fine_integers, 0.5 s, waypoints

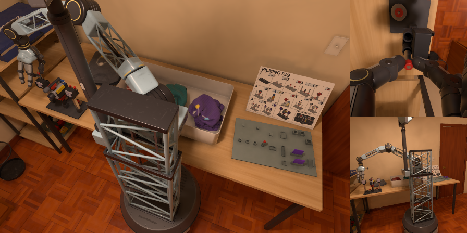R 178 839 247, -5 1 -100, -100 2 6, 8, tips 0 -17 175, 30 102 174, 0 14 178, -30 95 176. Base. Camera -507 -310 1181, 57 22 -79, 36 -93 0
17754,83949,24743,21745,-22230,-728,843,0,-1725,17534,3034,10208,17392,0,1448,17756,-3034,9495,17602,0,0,0

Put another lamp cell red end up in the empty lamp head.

17825,83927,24399,21734,-22221,-814,0,0,-1421,17433,3034,11253,16705,0,938,17551,-3034,10209,17309,-3,11,2
